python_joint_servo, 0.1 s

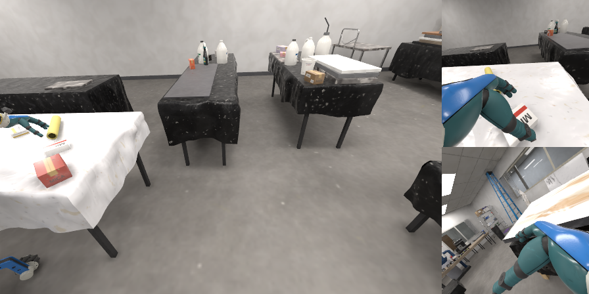R joints 36 22 16 144 -55 -111 85, 418 -466 1162, 81 -55 -21, -56 -83 0, 96, tips 15 -12 123, 21 106 124, 4 106 125. L joints 67 39 -56 83 27 -97 134, 737 179 906, 53 -12 -84, -23 -97 0, 87, tips 15 4 125, 21 -99 126, 4 -97 126. Torso joints 512. Base. Camera 954 -1061 1349, 49 65 -58, 78 -63 -4
right.servo_j([0.621, 0.379, 0.280, 2.517, -0.967, -1.935, 1.492])
right.gripper.move(0.096)
right.move_thumb(0.015, -0.012, 0.123)
right.move_index(0.021, 0.106, 0.124)
right.move_middle(0.004, 0.106, 0.125)
left.servo_j([1.175, 0.672, -0.981, 1.441, 0.467, -1.698, 2.346])
left.gripper.move(0.087)
left.move_thumb(0.015, 0.004, 0.125)
left.move_index(0.021, -0.099, 0.126)
left.move_middle(0.004, -0.097, 0.126)
torso.move(0.512)
base.move(0.000, 0.000, 0.000)

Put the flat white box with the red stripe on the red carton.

right.servo_j([0.621, 0.379, 0.280, 2.516, -0.967, -1.935, 1.492])
left.servo_j([1.167, 0.620, -0.989, 1.355, 0.433, -1.740, 2.421])
left.gripper.move(0.096)
left.move_thumb(0.015, 0.012, 0.123)
left.move_index(0.021, -0.106, 0.125)
left.move_middle(0.004, -0.106, 0.125)
